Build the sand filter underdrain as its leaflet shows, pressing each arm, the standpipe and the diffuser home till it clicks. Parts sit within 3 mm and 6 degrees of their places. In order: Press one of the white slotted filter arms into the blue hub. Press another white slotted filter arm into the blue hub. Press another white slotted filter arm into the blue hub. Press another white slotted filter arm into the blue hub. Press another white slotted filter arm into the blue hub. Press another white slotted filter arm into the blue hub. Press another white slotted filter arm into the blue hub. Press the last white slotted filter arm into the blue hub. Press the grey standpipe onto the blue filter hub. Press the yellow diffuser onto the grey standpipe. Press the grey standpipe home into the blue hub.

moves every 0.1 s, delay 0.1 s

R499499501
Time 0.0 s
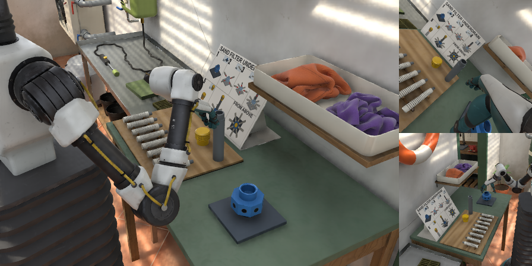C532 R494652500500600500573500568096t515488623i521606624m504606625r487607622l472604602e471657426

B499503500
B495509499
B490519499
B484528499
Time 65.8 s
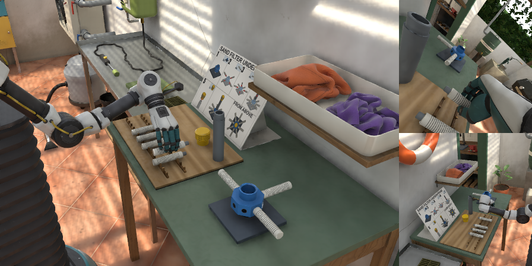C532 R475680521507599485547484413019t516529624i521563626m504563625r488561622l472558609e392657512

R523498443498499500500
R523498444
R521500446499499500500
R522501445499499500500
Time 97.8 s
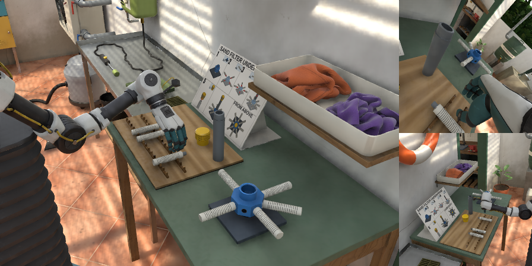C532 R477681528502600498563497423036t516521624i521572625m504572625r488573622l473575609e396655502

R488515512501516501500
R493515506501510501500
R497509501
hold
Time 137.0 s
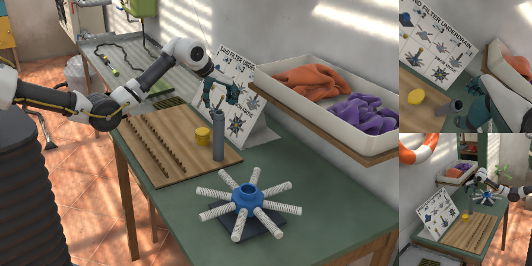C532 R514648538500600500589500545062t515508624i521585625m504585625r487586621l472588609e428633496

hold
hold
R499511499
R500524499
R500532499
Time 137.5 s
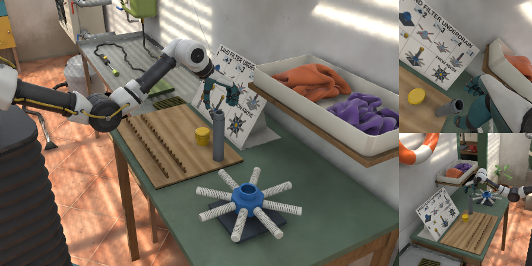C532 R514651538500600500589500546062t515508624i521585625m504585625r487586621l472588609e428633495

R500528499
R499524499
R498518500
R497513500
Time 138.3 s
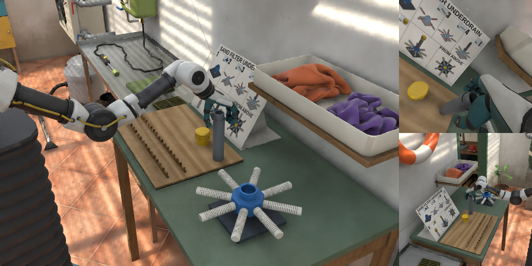C532 R515666538500600500589500545062t515508624i521585625m504585625r487586621l472588609e424639493

Rt500506500i500495500m500495500r500495500l500495500
hold
Ri500495500m500495500r500495500l500496500
Rt500504500i500495500m500495500r500495500l500496500
Rt500504500i500495500m500495500r500495500l500495500
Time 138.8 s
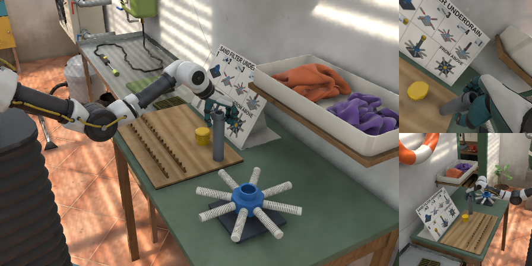C532 R515666538500600500589500545052t515514624i521580625m504580625r487581621l472583609e424639493

Rt500504500i500495500m500495500r500495500
Rt500504500i500495500m500495500r500495500l500496500
Rt500504500i500495500m500495500r500495500l500495500
Rt500504500i500495500m500495500r500496500
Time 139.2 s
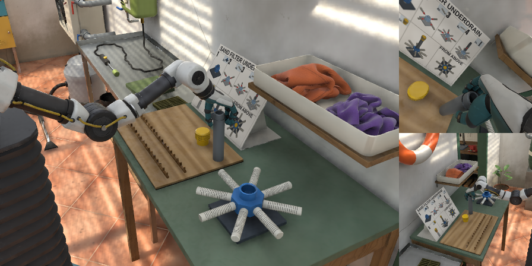C532 R515666538500600500589500545041t515518624i521574625m504574625r487574621l472577609e424639493

Rt500504500i500495500m500495500r500496500l500495500
Rt500504500i500495500m500495500r500496500l500495500
Ri500498500m500499500r500494500l500494500
Rt501515497i500493498m500497499
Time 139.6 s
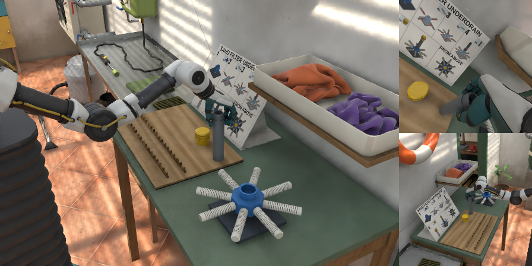C532 R515666538500600500589500545035t515520625i521569626m504569626r487569621l472571609e424639493

Rt502526493i500488497m501495498
R499497500t502528491i500486496m501493497
R499493500t502528491i499483495m501490496r500498500l500498500
R499486500t502527492m500489497r500497500l500497500
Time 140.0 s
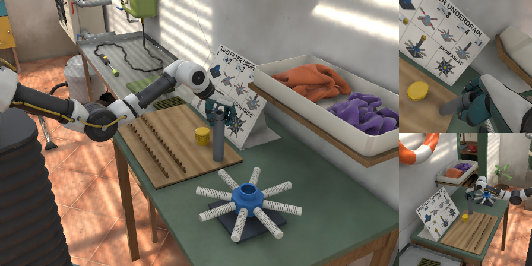C532 R515666538500600500589500546032t516524624i521570626m504571625r487565621l472568609e424639493

R499479500t502526492m500488497
R499475500
R498474500
R498478500
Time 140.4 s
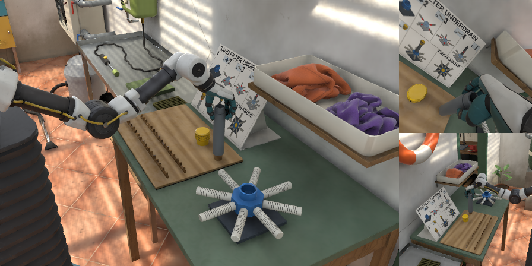C532 R515659538500600500589500546032t515524624i521569625m504570626r487563621l472565609e426637493

R498487500
hold
hold
hold
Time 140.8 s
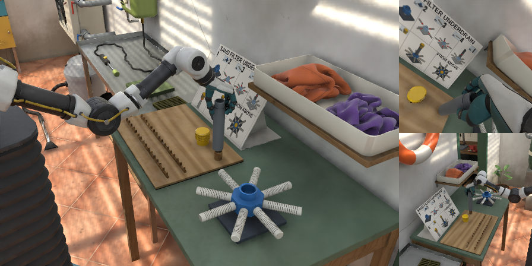C532 R515655538500600500589500546032t515523624i521569625m504570626r487562621l472565609e427636494

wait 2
R501484487
R505471471
R510465454
R512470445
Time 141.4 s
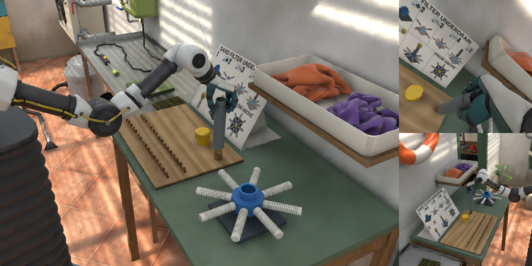C532 R516650533500600500589500545032t515523624i521569625m504570626r487562621l472565609e429635491

R514473438
R514475437
R514477437
R515481438500500499500
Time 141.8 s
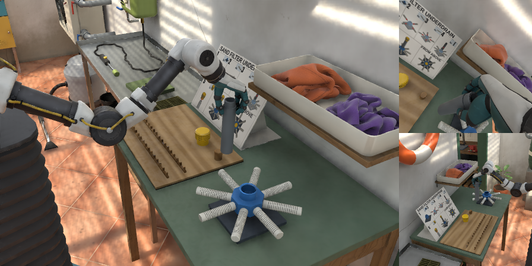C532 R522639509500600500589500545032t515523624i521569625m504570626r487562621l472565609e436632473

R516484436
R515488436
R514493441
R512500449
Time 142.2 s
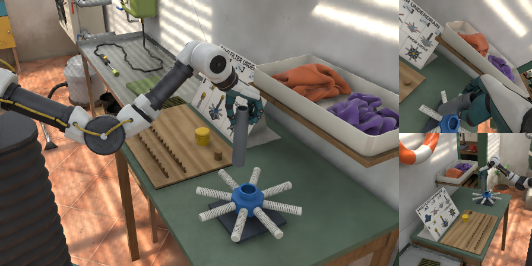C532 R528634483501600500589499546032t515523624i521569625m504570626r487562621l472565609e440625453

R507509467
R502514483
R499510495
R498502499
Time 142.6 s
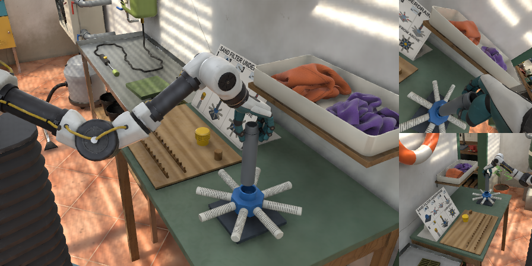C532 R532637467500600500589500546031t515523624i521569625m504570626r487562621l472565609e439622442

hold
hold
R498498500
hold
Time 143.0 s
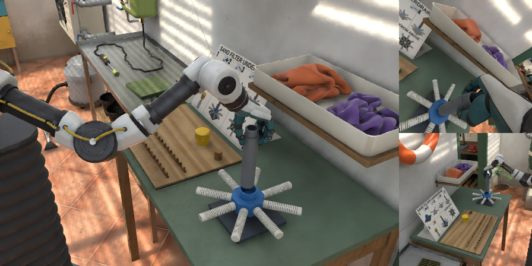C532 R532638467501600500589499546031t515523624i521569625m504570626r487562621l472565609e439623441

hold
hold
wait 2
R499501503499500499500
R499505504497500498500
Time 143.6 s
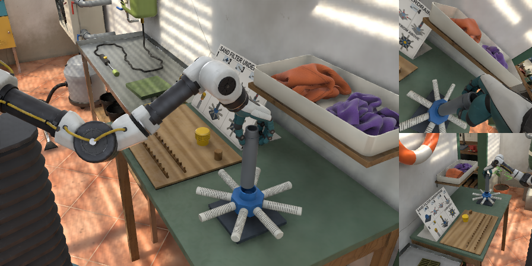C532 R532638467501600500589499545031t515523624i521569625m504570626r487562621l472565609e439623441

R499505504
R499502502m501488495
R499501500
R498502500
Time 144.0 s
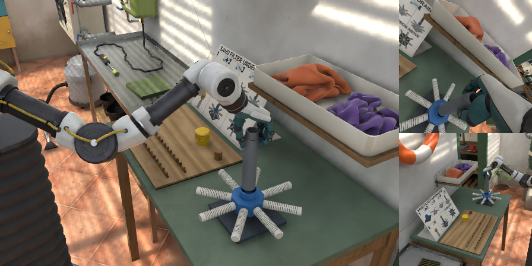C532 R533641468502600497589499546031t515523624i521569625m504570626r487562621l472565609e439624443

R498502500
R498501501
R498501500
R498500500
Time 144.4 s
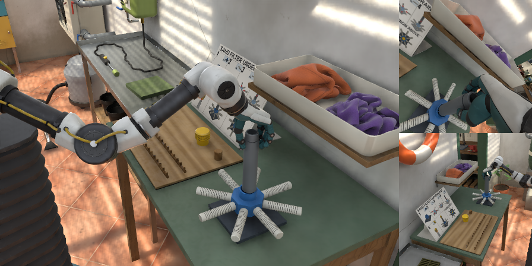C532 R533643468502600497589499545031t516523624i521569625m504570625r487562621l472565609e438625443

R498499500
hold
hold
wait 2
R498500500
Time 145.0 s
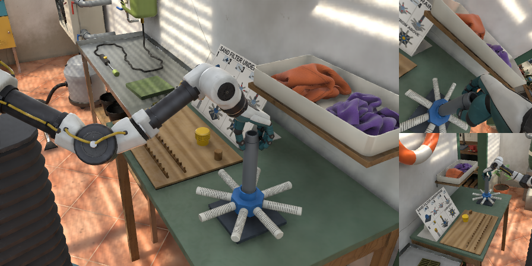C532 R533643468502600497589499545031t516523624i521569625m504570625r487562621l472565609e438625443

R498503499
R498505499
R498504499
R498504501
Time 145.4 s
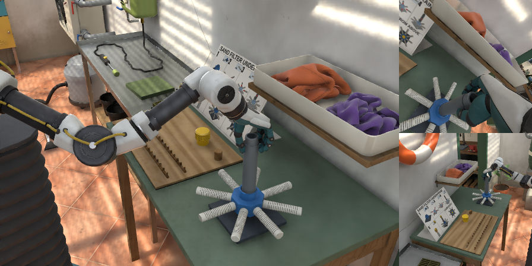C532 R533646468502600497589499545031t516523624i521569625m504570625r487562621l472565609e438626442

R498504501
R498505501
R498505500
R498505500
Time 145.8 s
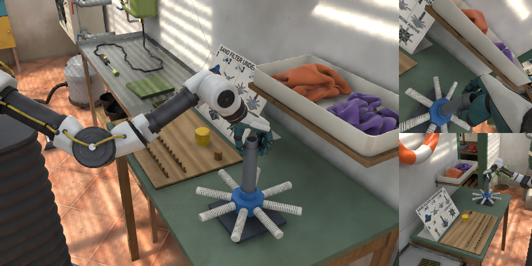C532 R533648468502600497589499545031t515523624i521569625m504570625r487562621l472565609e437627442

R498505499
R498505500
hold
R498499501
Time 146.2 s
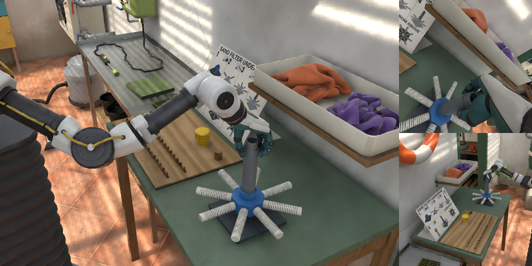C532 R533649468503600497589499545031t515524624i521569625m504570625r487562621l472565609e437627442

R498495502
R498494502
hold
hold
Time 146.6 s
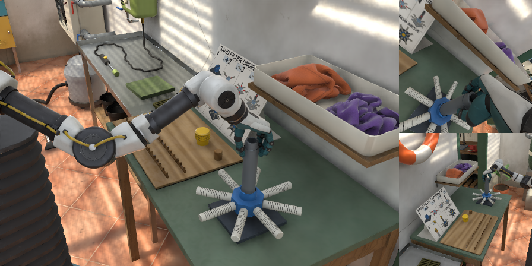C532 R533648468502600497589500545031t515523624i521569625m504570625r487562621l472565609e437627442

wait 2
Rt501514497i500492498m500494498
R498495501t501500500i501500500m500499500
Rt500498500i500502500m500502500r500502500l500502500
Rt500496500i500504500m500504500r500505500l500505500
Rt500491500i499510500m500509500r500513500l500513500
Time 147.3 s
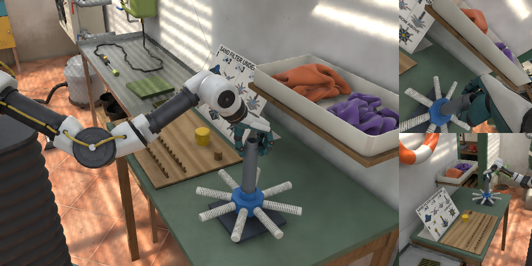C532 R533648468502600497589499545036t515521624i521570625m504571626r487563621l472566609e437627442

Rt500489500i500510500m500510500r500512501l500513500
Rt500493500r500512500l501511500
Rt500498500r500508500l501507500
Rm501500500l500505500
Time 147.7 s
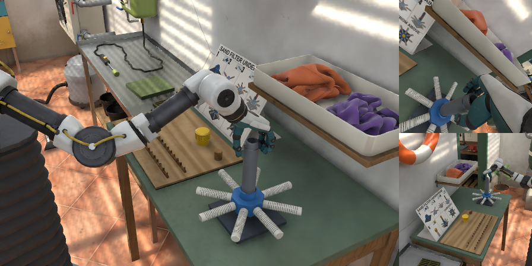C532 R533648468502600498589499546055t515511624i521581625m503582626r487578622l472580610e437627442

Rt500501500r500503500
R498488500
R498469500
R496458509
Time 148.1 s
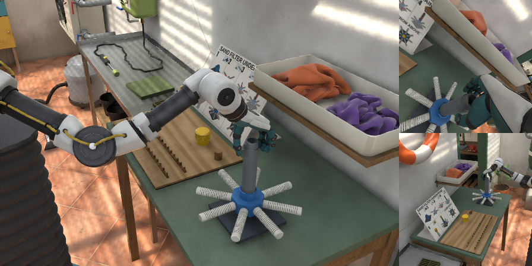C532 R533645468502600497589499545054t515512624i521581625m504581626r487582622l472584610e437627442

R490462524
R484481541
R480500552500500501500
R478514558
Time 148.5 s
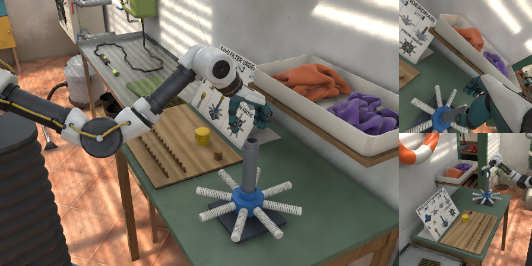C532 R529634479502600498589499545054t515512624i521581625m504581626r487582622l472584610e440624450

R478519559
R478521558501500500500
R478523557
R479526557
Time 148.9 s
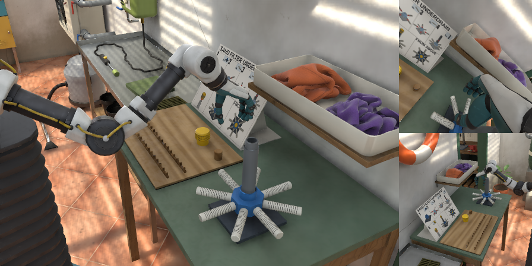C532 R522641500502600498589500545054t515512624i521581625m504581626r487582622l472584610e436633465

R480525556500500501500
R479526557t500489500i500512500m500512500r500512500l501508499
R479525555t500486500i500514500m500514500r500514500l501510498
R478527553
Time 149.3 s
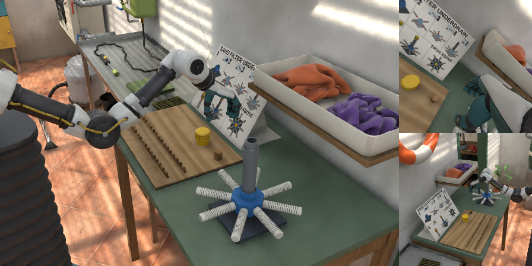C532 R515652524500600499589500545058t515510625i521583626m504583626r487584622l472586609e428640483

R478528553501500500500l500505498
R479530553
R481531552
R483531548
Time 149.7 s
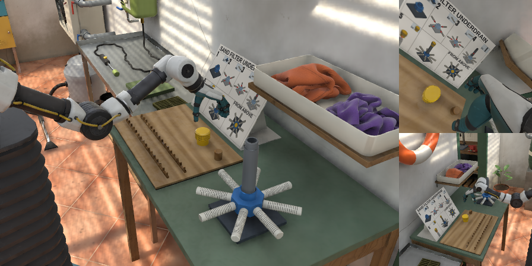C532 R506666548500600499589500545082t515498624i521595625m504595626r487596622l472596607e419642498

R484531542501500500500
R488528531
R492523517
R496516506
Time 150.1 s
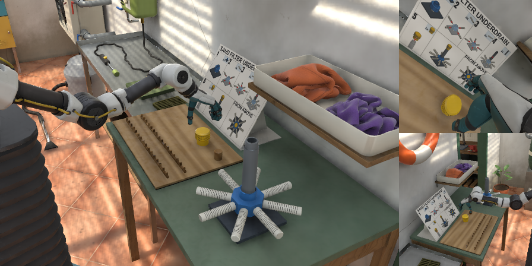C532 R501679564500600500589501545082t515498624i521595625m504595626r487596622l472596607e414639508

R497508501
hold
hold
hold
hold
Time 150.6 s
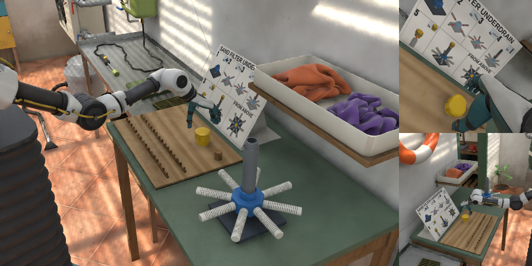C532 R500682565500600500589500545082t515498624i521595625m504595626r487596622l472596607e413639508

R499510500
R500521500
R500523499
R500516500
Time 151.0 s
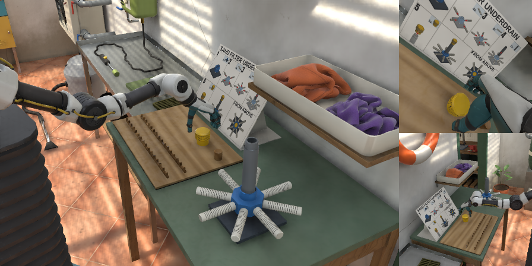C532 R500687565500600500589500545082t515498624i521595625m504595626r487596622l472596607e413639508

R499511500
R498508500
hold
hold
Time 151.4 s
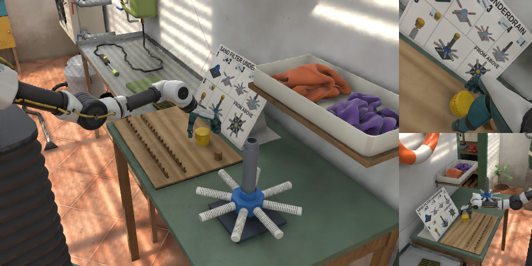C532 R501693565500600500589500545082t515498624i521595625m504595626r487596622l472596607e413639508

hold
Rt500505500i500495500m500496500r500495500l500496502
hold
Rt500505500i500495500m500496500r500495500
Rt500505500i500495500m500495500r500495500l500497501
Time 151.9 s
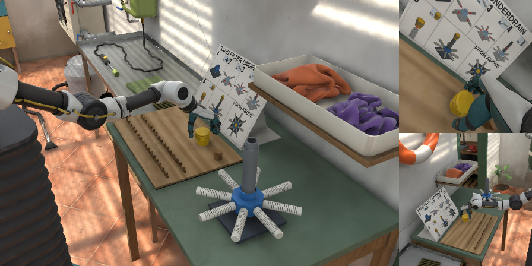C532 R501693565500600500589500545075t515502624i521591625m504592626r487592622l472593608e413639508

Rt500505500i500495500m500495500r500495500l500493501
Ri500495500m500495500r500495500l500493501
Rt500504500i500495500m500495500r500495500l500494500
Rt500504500i500495500m500495500r500495500l500495500
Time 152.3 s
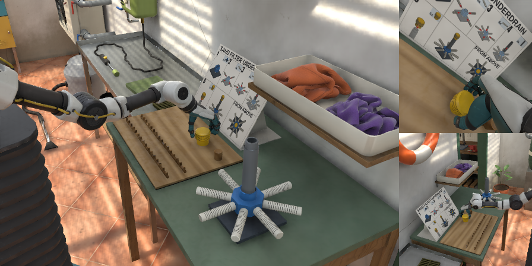C532 R501693565500600500589500545064t515507624i521585625m504586626r487586622l472585609e413639508

Rt500504500i500495500m500495500r500495500l500495500
Rt500504500i500495500m500495500r500495500l500495500
Rt500504500i500495500m499494500r500495500l500495500
Rt500499500i501500500m499494500r500495500l500495500
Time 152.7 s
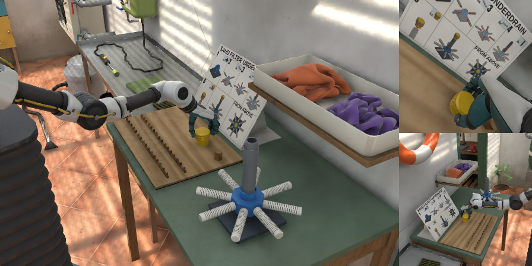C532 R501693565500600500589500545054t515511624i521579625m504580626r487579622l472579609e413639508

R498496500t500504500i500498500m500499499r500495500l500498500
R498492500t500514499i500495499m500498499
R498489500t501523497i499490499m501497499
R499487500t501523496i500489498m500494498
